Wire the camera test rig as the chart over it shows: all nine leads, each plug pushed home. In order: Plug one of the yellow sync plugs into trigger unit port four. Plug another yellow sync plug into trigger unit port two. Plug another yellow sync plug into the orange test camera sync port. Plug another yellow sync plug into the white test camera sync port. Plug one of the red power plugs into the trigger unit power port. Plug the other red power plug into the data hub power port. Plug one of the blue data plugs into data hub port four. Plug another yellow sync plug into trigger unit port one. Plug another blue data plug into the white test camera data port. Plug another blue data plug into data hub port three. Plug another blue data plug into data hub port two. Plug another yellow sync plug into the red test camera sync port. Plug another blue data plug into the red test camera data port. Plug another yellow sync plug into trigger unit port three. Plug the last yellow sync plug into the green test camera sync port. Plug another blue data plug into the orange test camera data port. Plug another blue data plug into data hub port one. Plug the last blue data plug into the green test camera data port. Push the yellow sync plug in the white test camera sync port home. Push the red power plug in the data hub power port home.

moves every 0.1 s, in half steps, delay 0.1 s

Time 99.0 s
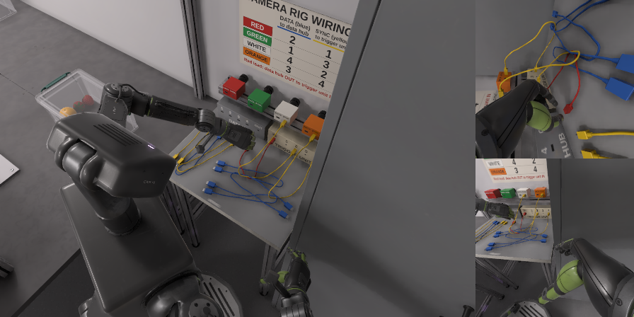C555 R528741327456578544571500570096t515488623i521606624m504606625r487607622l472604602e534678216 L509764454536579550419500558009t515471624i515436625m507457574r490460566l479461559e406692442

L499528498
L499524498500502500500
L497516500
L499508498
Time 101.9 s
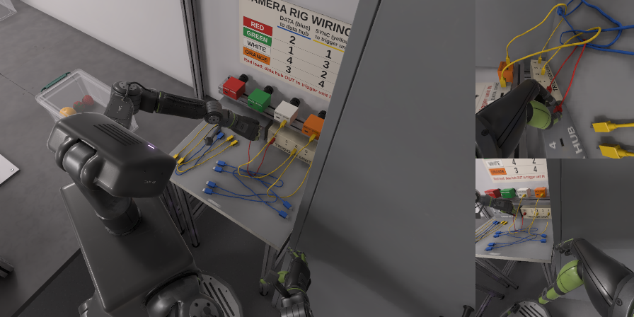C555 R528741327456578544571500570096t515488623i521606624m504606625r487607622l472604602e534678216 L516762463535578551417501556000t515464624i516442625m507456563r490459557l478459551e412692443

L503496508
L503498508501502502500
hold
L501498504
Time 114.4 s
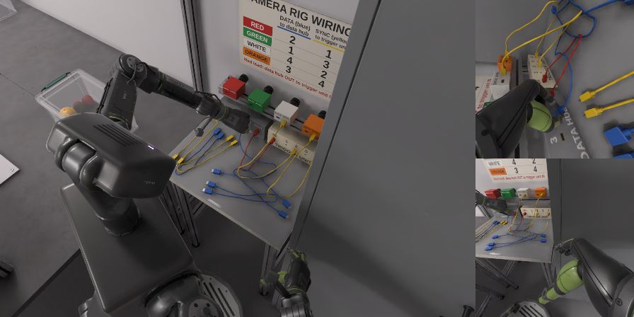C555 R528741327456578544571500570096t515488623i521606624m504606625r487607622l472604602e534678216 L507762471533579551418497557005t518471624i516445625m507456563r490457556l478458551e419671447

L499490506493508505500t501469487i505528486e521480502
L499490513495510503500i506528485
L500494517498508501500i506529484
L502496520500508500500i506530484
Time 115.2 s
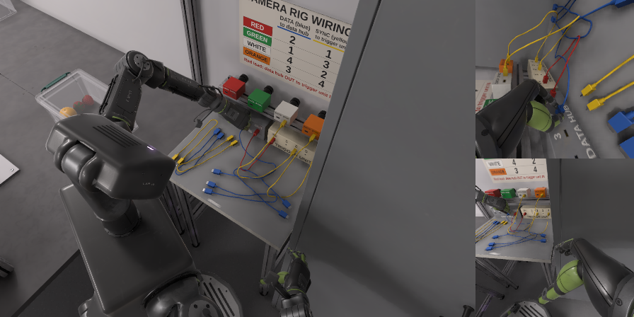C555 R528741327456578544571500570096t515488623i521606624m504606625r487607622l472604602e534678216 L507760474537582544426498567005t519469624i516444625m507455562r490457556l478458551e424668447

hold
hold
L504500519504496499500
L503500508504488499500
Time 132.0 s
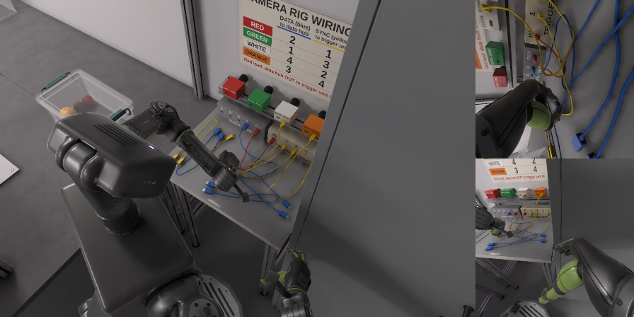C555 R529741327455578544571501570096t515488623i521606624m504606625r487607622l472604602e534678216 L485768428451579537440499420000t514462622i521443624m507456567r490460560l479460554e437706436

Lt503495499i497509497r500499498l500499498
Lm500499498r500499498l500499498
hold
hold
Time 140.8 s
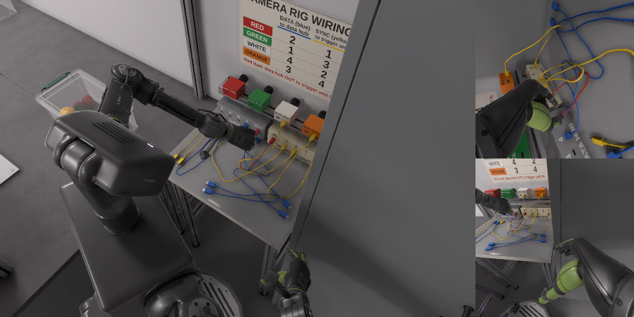C555 R528741327456578544571500570096t515488623i521606624m504606625r487607622l472604602e534678217 L508753448515573566412480543011t515471624i515434625m506457574r490460566l479461560e415678446

L528518515504522502500
L519514506503514500500
L510506503
L500502500500502500500
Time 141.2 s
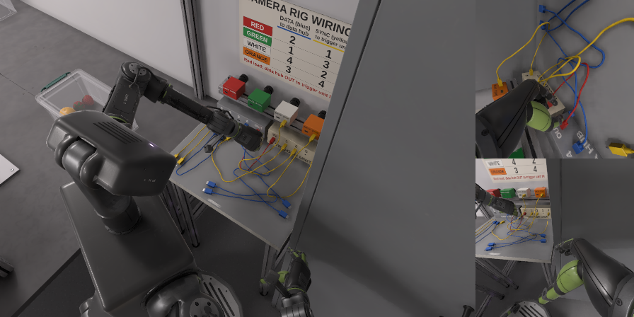C555 R529741327456578544571500570096t515488623i521606624m504606625r487607622l472604602e534678217 L516758452527571565423476559011t515471624i515434625m506457574r490460566l479461560e422677447

hold
hold
L508504504498500501500t500503500i500498500
L517514510497498502500
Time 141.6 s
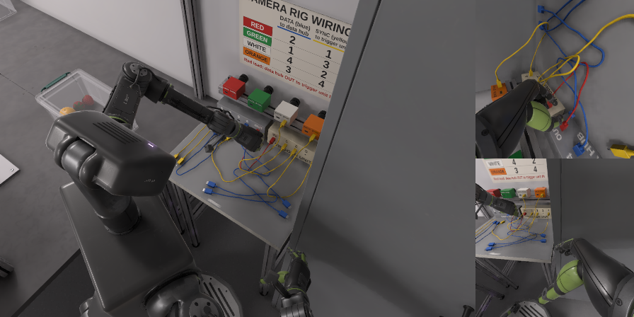C555 R528741327456578544571500570096t515488623i521606624m504606625r487607622l472604602e534678217 L516758452528571565423476559011t515471624i515434625m506457574r490460566l479461560e422677447

L518520512497498502500
L511524509
L505524507498500501500
L498520504
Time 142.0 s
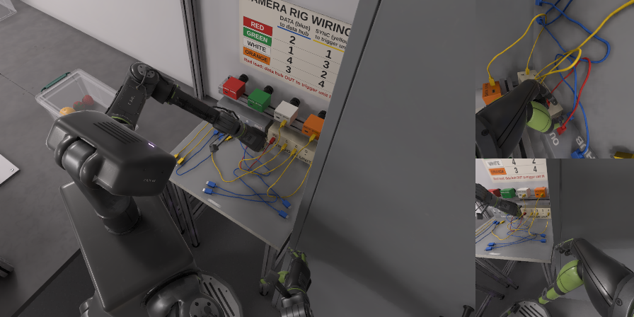C555 R529741327456578544571501570096t515488623i521606624m504606625r487607622l472604602e534678217 L520763454526573564423476559014t515474624i515433625m506457574r490460566l479461560e427678446

L492514506
L485510510
L485508513
L486510515
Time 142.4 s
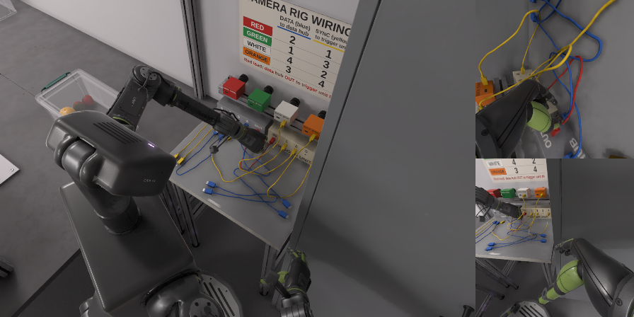C555 R528741327456578544571500570096t515488623i521606624m504606625r487607622l472604602e534678217 L518766456526573563423476559014t514473624i515433625m506457574r490460566l479461560e428680446

L490512514
L494512512t502503501
R498498501 L496508508
Lt502504501
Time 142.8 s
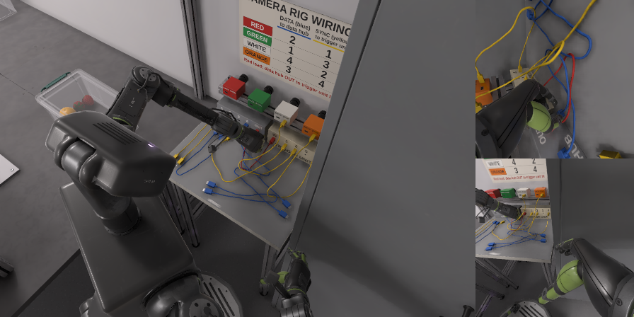C555 R528741327456578544571500570096t515488623i521606624m504606625r487607622l472604602e534678217 L517769458526573563423475559012t514472624i515433625m506457574r490460566l479461560e427681446

Lt503505501
hold
L496502505500500497500t503506501
L493506507500504490500
L490510510499508481500
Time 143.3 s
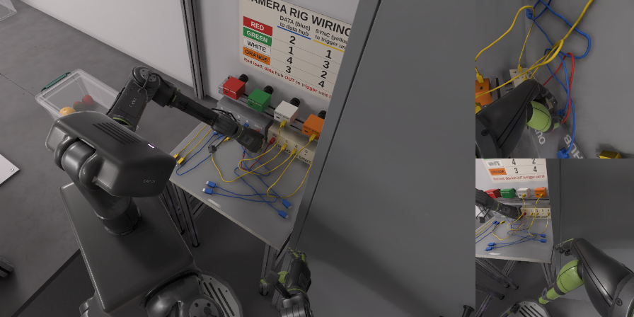C555 R529741327456578544571500570096t515488623i521606624m504606625r487607622l472604602e534678217 L517769458526573564423476559013t515473624i515433625m506457574r490460566l479461560e427681446

L489512515498508480500t503505501
L491512519499506481500t503506501
L497510519500506486500
L498510518500504490500
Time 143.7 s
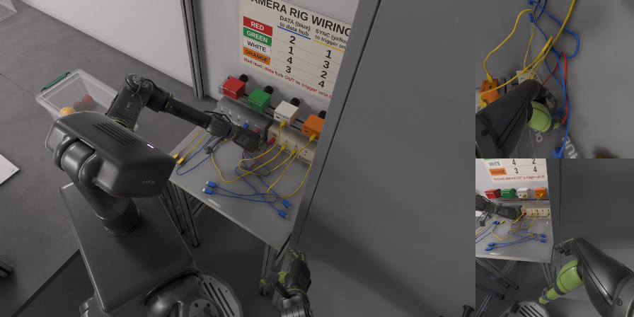C555 R528741327456578544571500570096t515488623i521606624m504606625r487607622l472604602e534678217 L517770460539569561424486564013t514473624i515433625m506457574r490460566l479461560e420688444

L499508516
L496508512500500497500t503507501
L496506512t503508501
hold
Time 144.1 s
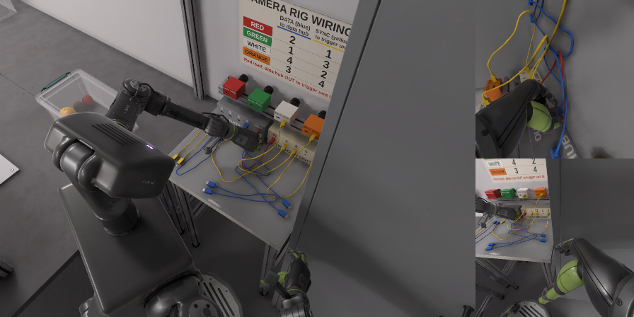C555 R528741327456578544571500570096t515488623i521606624m504606625r487607622l472604602e534678217 L518771460544566561425490565013t515473624i515433625m506457574r490460566l479461560e419691443

hold
Lt502508501
L496506512497504500500t502509501
L496506515497510500500
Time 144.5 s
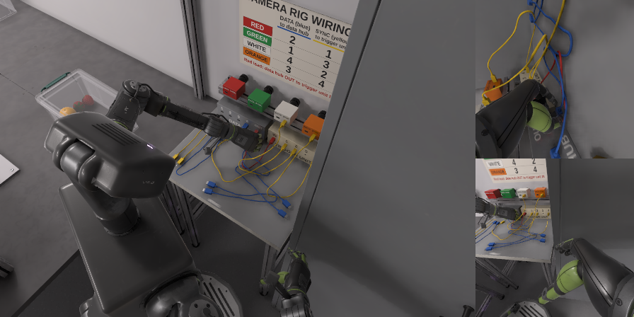C555 R528741327456578544571500570096t515488623i521606624m504606625r487607622l472604602e534678217 L518771461544566561425490566013t515473624i515433625m506457574r490460566l479461560e418691443

L498508518499512498500
L498508521498514497500t502509501
L497508519
L498506518499506498500
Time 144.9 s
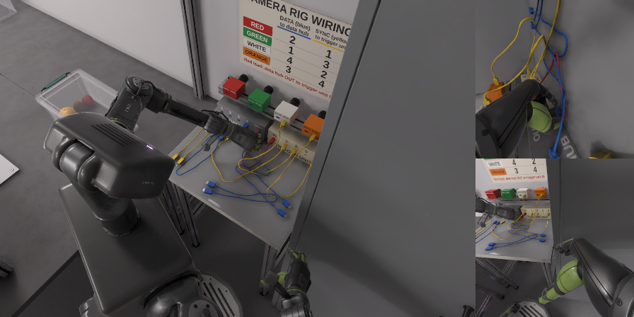C555 R528741326456578545571500570096t515488623i521606624m504606625r487607622l472604602e534678217 L518771461551566555431492572013t516473624i515433625m506457574r490460566l479461560e421688444

Lt499509501
Lt497508501
Lt496508501
hold
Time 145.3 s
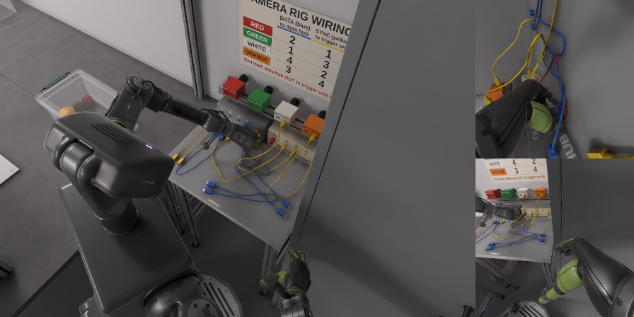C555 R528741327456578544571500570096t515488623i521606624m504606625r487607622l472604602e534678217 L517771462552566554433493573015t519475624i515432625m506457574r490460566l479461560e421688444

Lt495508501
Lt495507501
Lt494507501
Lt494506501
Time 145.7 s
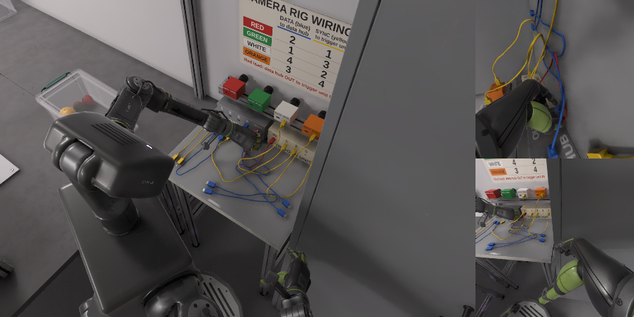C555 R528741327456578544571500570096t515488623i521606624m504606625r487607622l472604602e534678217 L517771462552566554433493574017t518476625i515432625m506457574r490460566l479461560e421688444

Lt495499500i501505500
L500504510t497494500
Lt497498499i501506500
L500506507500500503500i501507499
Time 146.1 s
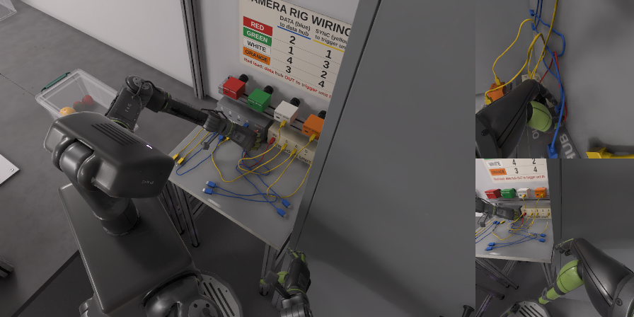C555 R528741327456578544571500570096t515488623i521606624m504606625r487607622l472604602e534678217 L517771462552566554432493573015t518475625i515433626m506457574r490460566l479461560e421688444

Li501508499
L500506507t497501500
Lt497501500i501508499
Li501508499
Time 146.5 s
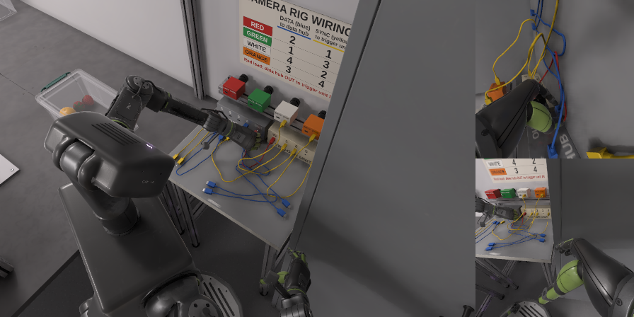C555 R528741327456578544571500570096t515488623i521606624m504606625r487607622l472604602e534678217 L517771462552566554432493573012t518474624i515435626m506457574r490460566l479461560e421688444

L500504507i501508499
L500502507i501509499
L502500506i501509499
Li501509499
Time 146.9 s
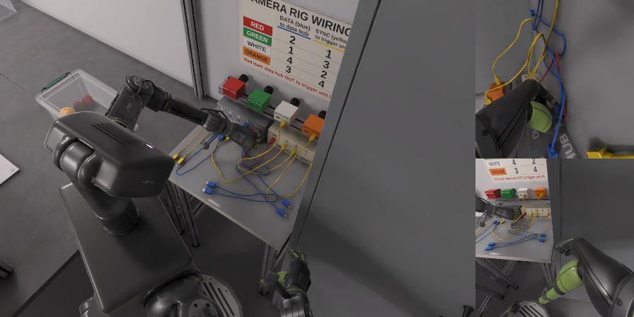C555 R528741327456578544571500570096t515488623i521606624m504606625r487607622l472604602e534678217 L517771462552567554432493573010t519473624i515439626m506457574r490460566l479461560e421688444

Li501508499
Lt497492499i502512496m500500499l500500499
Lt498482495i504521491m500500497r500500497l500500498
Lt499473491i506529486l501500497
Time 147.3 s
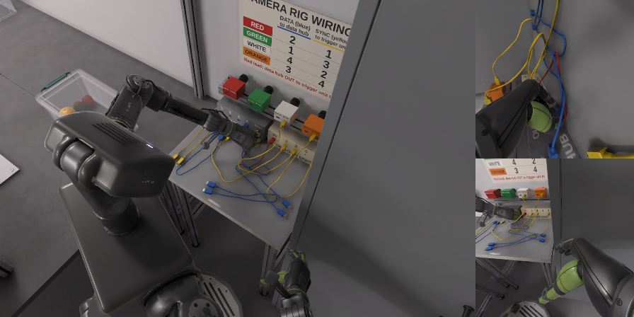C555 R528741327456578544571500570096t515488623i521606624m504606625r487607622l472604602e534678217 L517771462551567554432493573007t519473624i516445626m506457574r490460566l479461559e421687444

Lm500500497r500500497
Li505527487m500500497r500500497l501499497
Lm500500497
L504496502500498500500t499474491i506528486m500500497r500500497l500500498
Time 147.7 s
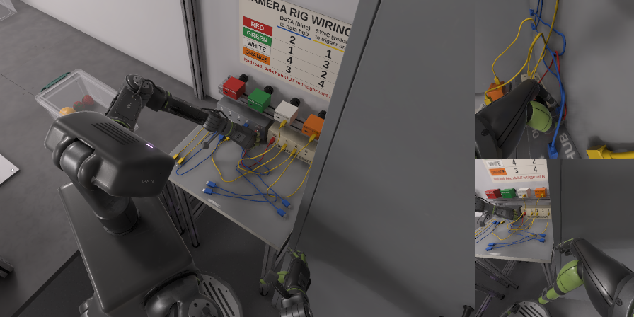C555 R528741327456578544571500570096t515488623i521606624m504606625r487607622l472604602e534678217 L517771462551567554432493573005t519471624i516445626m506457569r490460562l479461556e421687445

L503492498500496500500m500500497r500499497l500500498
L507488493500494500500
L510484486500492497500m500500497r500499498l500499498
L512482479499490496500
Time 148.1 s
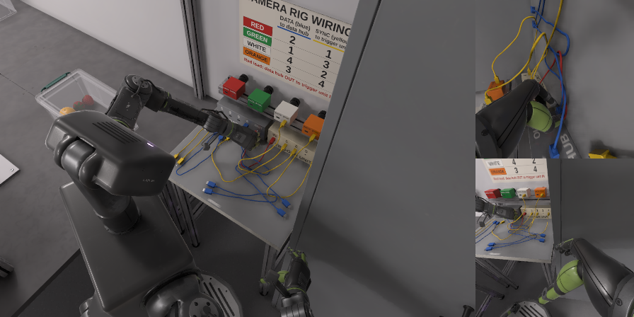C555 R528741327456578544571501570096t515488623i521606624m504606625r487607622l472604602e534678217 L517771462549567556430492571005t520471624i516446626m506457566r490460559l479460554e420688444

L513480476498488497500m500499498r500499498l500499498
L510474476498488497500
L504470475498490497500
L498462477498492497500t499482494i504520491m500499498r499499499l500499499
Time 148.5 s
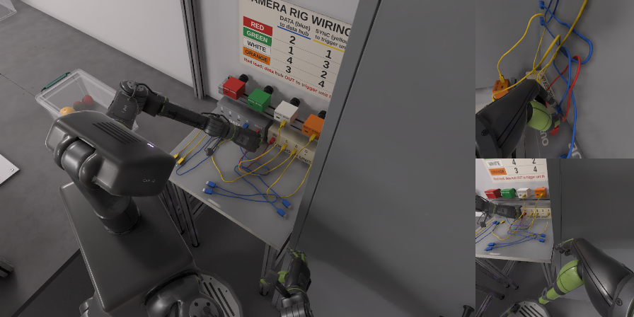C555 R528741327456578544571500570096t515488623i521606624m504606625r487607622l472604602e534678217 L520766456545567559423495564003t518469624i516448625m506456564r490459557l478459551e417692443

L493456476497494495500t498489497i502513495
L491456480497494495500t499489497r500498499
L492464481498494497500
L496478491t501488497r500499500
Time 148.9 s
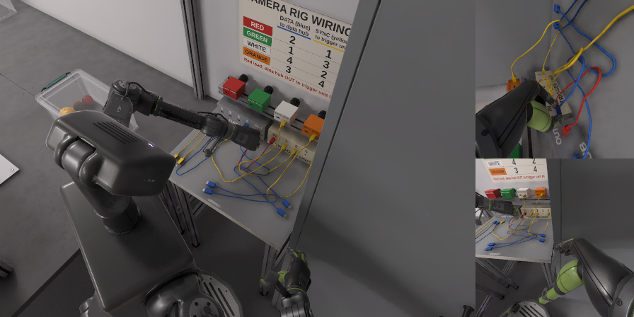C555 R528741327456578544571500570096t515488623i521606624m504606625r487607622l472604602e534678217 L519758452544567559420499561004t515470624i516447626m506455562r490458556l478458551e411691443

L499492496
hold
L499498498
hold
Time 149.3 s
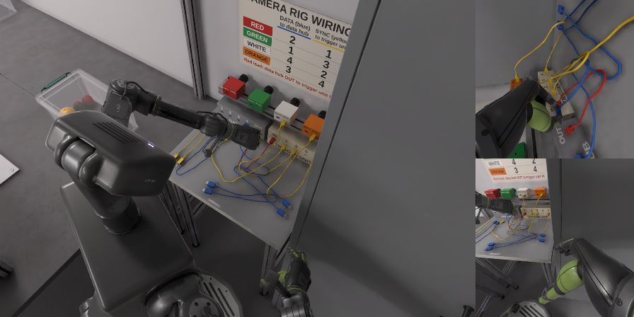C555 R529741327456578544571501570096t515488623i521606624m504606625r487607622l472604602e534678217 L518756451544567560420500559005t514471624i516448626m506455562r490457556l478458551e410690443

hold
hold
Lt503487497i502513496
hold
hold
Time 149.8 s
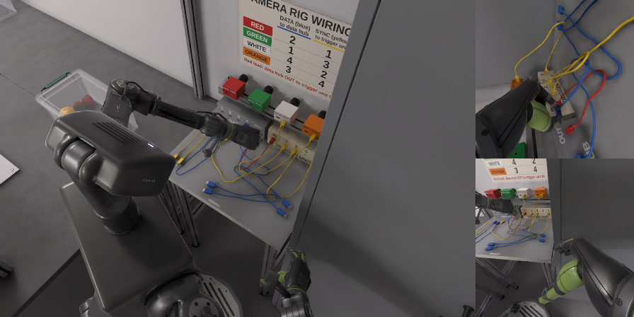C555 R528741327456578544571500570096t515488623i521606624m504606625r487607622l472604602e534678217 L518756451544567560420500559005t515471624i516447626m506455562r490457556l478458551e410690443

hold
hold
hold
hold
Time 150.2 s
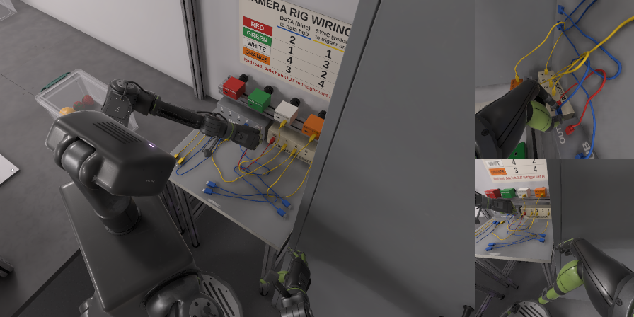C555 R528741327456578544571500570096t515488623i521606624m504606625r487607622l472604602e534678217 L518756451544567560420500559005t516471624i516448626m506455562r490457556l478458551e410690443

hold
hold
hold
L501488494
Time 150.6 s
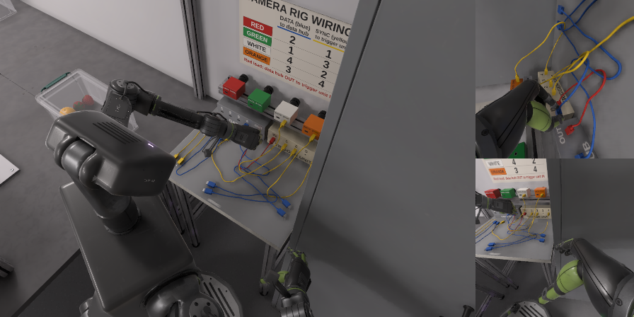C555 R528741327456578544571500570096t515488623i521606624m504606625r487607622l472604602e534678217 L518756451544567560420500559005t516471624i516448626m506455562r490457556l478458551e410690443

L504474492499498498500
L508458487499496498500
L513446484500496500500
L519440485
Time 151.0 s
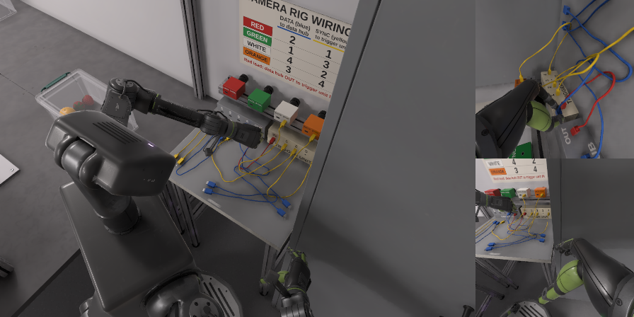C555 R528741327456578544571500570096t515488623i521606624m504606625r487607622l472604602e534678217 L519751450544567560419501558005t516471624i516448626m506455562r490457556l478458551e410688443

L525440487500498500500
L532440490
L534442493
L533450499
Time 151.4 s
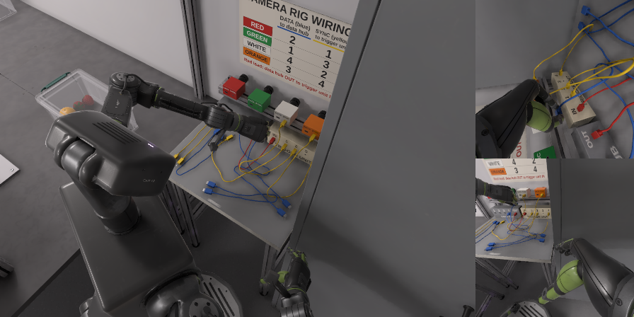C555 R528741327456578544571500570096t515488623i521606624m504606625r487607622l472604602e534678217 L525738447543567561418500557005t516471624i516448626m506455562r490457556l478458551e414684445

L529464504
L519478506
L509488506
hold
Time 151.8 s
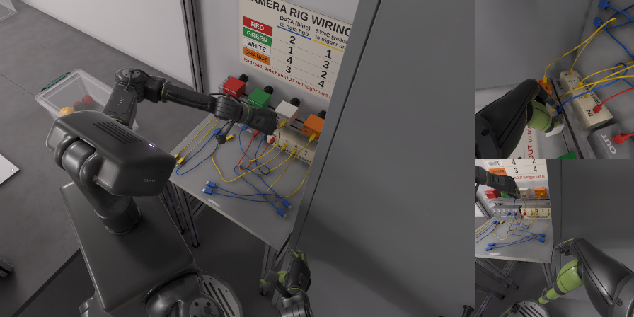C555 R529741327456578544571500570096t515488623i521606624m504606625r487607622l472604602e534678217 L531731447543567561418500557005t516471624i516448626m506455562r490457556l478458551e419681446

L498498501
L498498501
hold
hold
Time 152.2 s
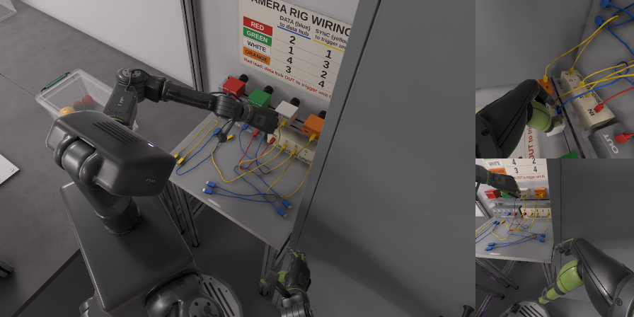C555 R528741327456578544571500570096t515488623i521606624m504606625r487607622l472604602e534678217 L532730448543567561418500557005t516471624i516448626m506455562r490457556l478458551e419681446

hold
hold
Lt500486496m500500501
hold
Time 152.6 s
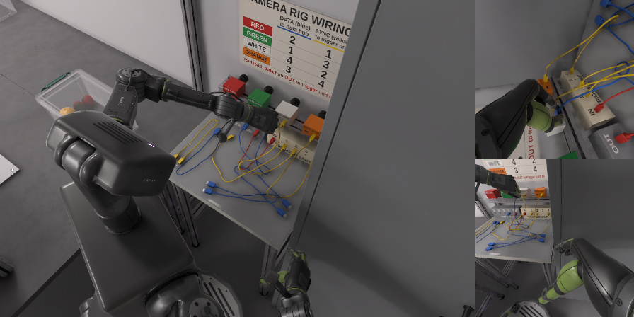C555 R528741327456578544571500570096t515488623i521606624m504606625r487607622l472604602e534678217 L532730448543567561418500557005t516471624i516448626m506455562r490457556l478458551e419681446

hold
hold
hold
hold
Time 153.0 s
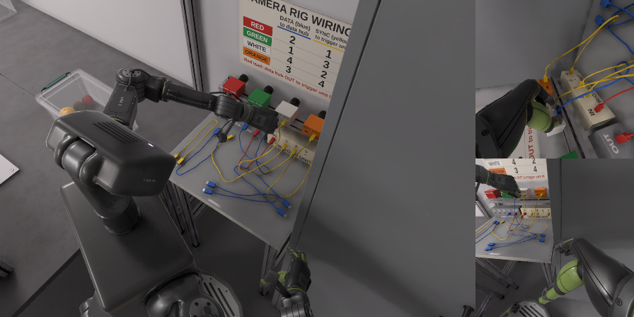C555 R528741327456578544571500570096t515488623i521606624m504606625r487607622l472604602e534678217 L532730448543567561418500557005t515471624i516448626m506455563r490457556l478458551e419681446

hold
hold
hold
hold
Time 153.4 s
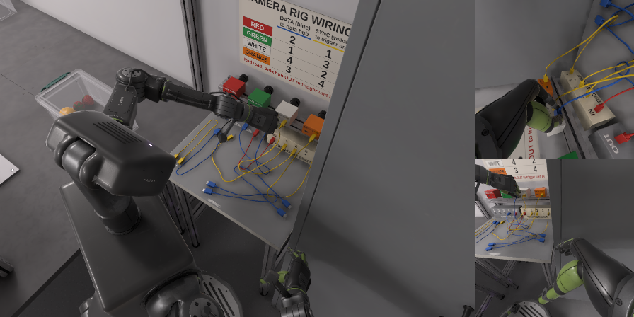C555 R528741327456578544571500570096t515488623i521606624m504606625r487607622l472604602e534678217 L532730448543567561418500557005t515471624i516448626m506455563r490457556l478458551e419681446

hold
hold
hold
hold
hold
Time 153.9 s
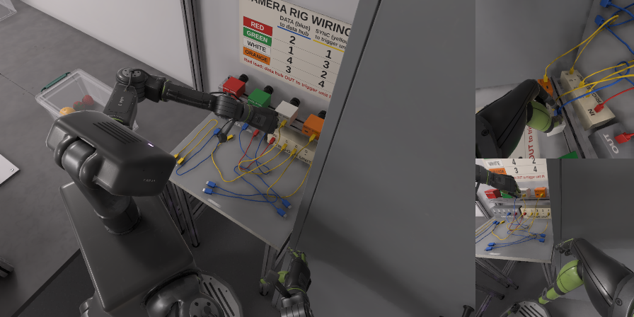C555 R528741327456578544571500570096t515488623i521606624m504606625r487607622l472604602e534678217 L532730448543567561418500557005t515471624i516448626m506455563r490457556l478458551e419681446

hold
hold
hold
hold
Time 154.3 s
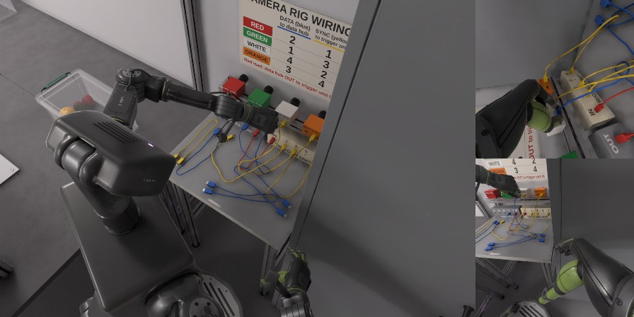C555 R528741327456578544571500570096t515488623i521606624m504606625r487607622l472604602e534678217 L532730448543567561418500557005t515471624i516448626m506455563r490457556l478458551e419681446

hold
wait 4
Lt503486497i502512496
hold
hold
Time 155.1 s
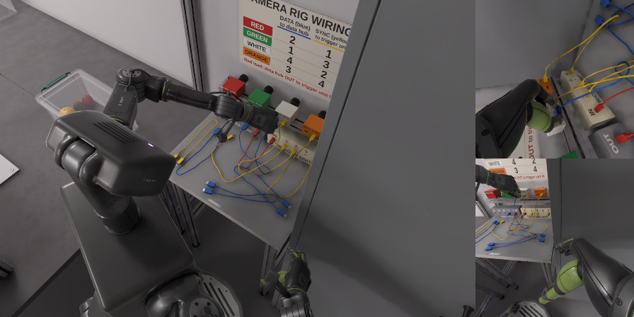C555 R528741327456578544571500570096t515488623i521606624m504606625r487607622l472604602e534678217 L532730448543567561418500557005t515471624i516448626m506455563r490457556l478458551e419681446

hold
hold
hold
Lt500486496
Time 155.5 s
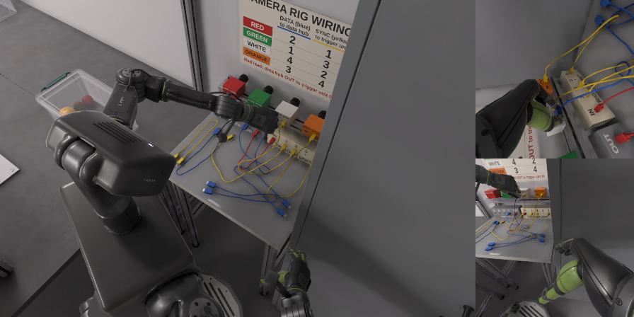C555 R528741327456578544571500570096t515488623i521606624m504606625r487607622l472604602e534678217 L532730448543567561418500557005t517471625i516448626m506455563r490457556l478458551e419681446

hold
hold
hold
hold
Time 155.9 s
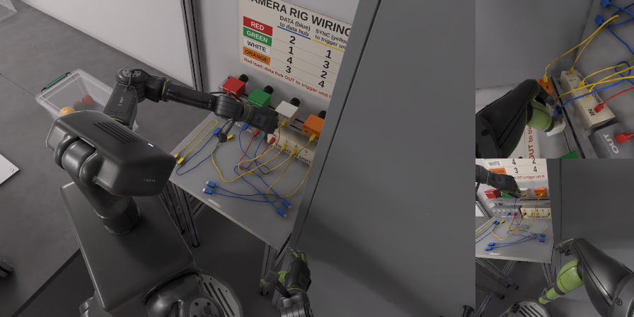C555 R528741327456578544571500570096t515488623i521606624m504606625r487607622l472604602e534678217 L532730448543567561418500557005t516471625i516448626m506455563r490457556l478458551e419681446

hold
hold
hold
hold
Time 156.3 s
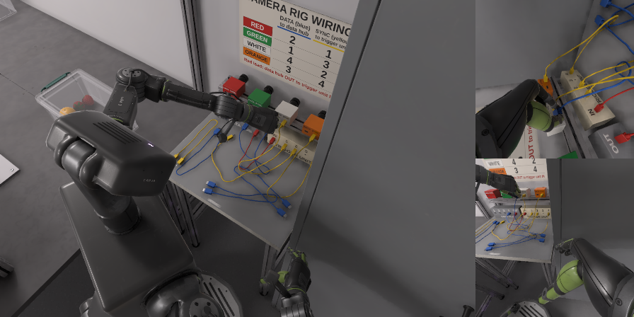C555 R528741327456578544571500570096t515488623i521606624m504606625r487607622l472604602e534678217 L532730448543567561418500557005t516471625i516448626m506455563r490457556l478458551e419681446

hold
hold
hold
hold
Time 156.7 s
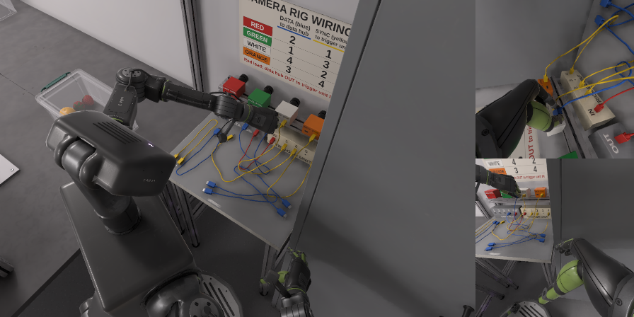C555 R528741327456578544571500570096t515488623i521606624m504606625r487607622l472604602e534678217 L532730448543567561418500557005t516471625i516448626m506455563r490457556l478458551e419681446

hold
L498498501494498502500
L499498506486496505500
L500498507485496506500
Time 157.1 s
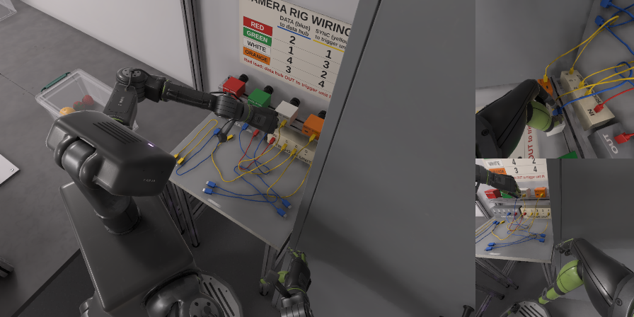C555 R528741327456578544571500570096t515488623i521606624m504606625r487607622l472604602e534678217 L532730449542568560418501557005t516471625i516448626m506455563r490457556l478458551e420681446

L502500506485496506500
L501500504483496507500
L501498504485496506500
L500498503491498504500
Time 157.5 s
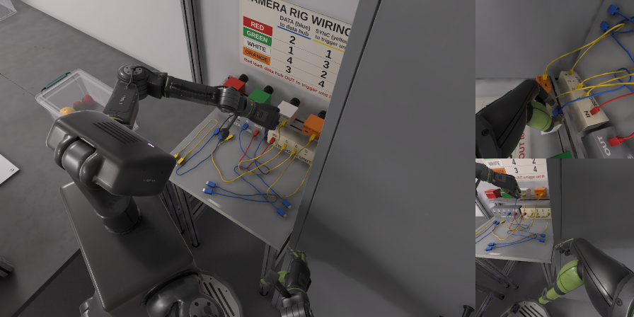C555 R529741327456578544571500570096t515488623i521606624m504606625r487607622l472604602e534678217 L532731450537577552416504554005t516471625i516448626m506455563r490457556l478458551e422678446

hold
hold
hold
hold
